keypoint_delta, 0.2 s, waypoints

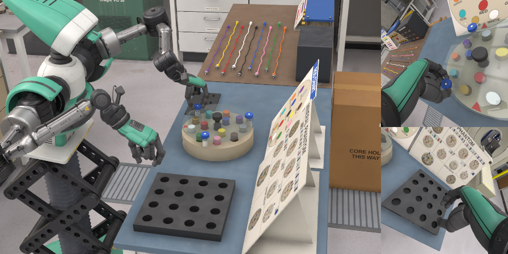R -166 859 1256, 0 100 0, 98 0 -19, 31, tips 15 24 124, 23 70 125, 6 70 125, -10 40 66, -22 39 59. L -25 944 1713, -1 100 0, -88 -1 -48, 21, tips 15 -30 124, 24 -66 125, 6 -66 125, -10 -40 63, -21 -39 57. Base. Camera 1039, -3 52 86, 100 5 0

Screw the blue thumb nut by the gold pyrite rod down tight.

R500500501504499499495499501t500500500i501500500m500500500r500500500l500500500 L501500500510500530487500471t502482494i499510497m500507497r500500495l500499496 B500500500
